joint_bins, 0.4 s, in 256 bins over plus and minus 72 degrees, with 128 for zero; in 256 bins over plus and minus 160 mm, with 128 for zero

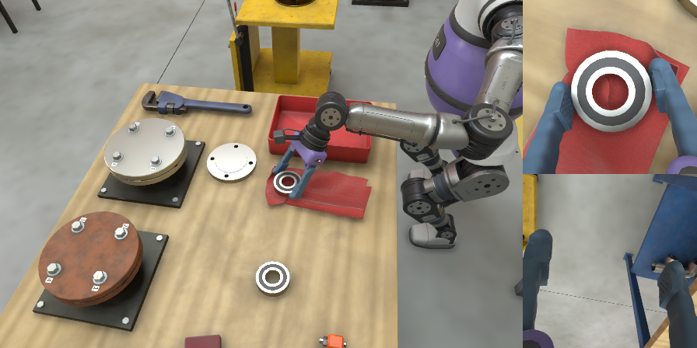R joints 119 9 -91 81 -62 98 -106, 445 6 200, 0 0 -100, 0 100 0, 100. L joints 69 73 -60 76 -118 73 38, 562 655 27, 41 31 -86, 60 -80 0, 71. Torso joints 160. Camera 455 1271 809, 17 -62 -77, -98 -20 -6

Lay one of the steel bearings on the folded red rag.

128 128 128 128 128 128 128 255 128 126 128 127 127 128 129 228 128
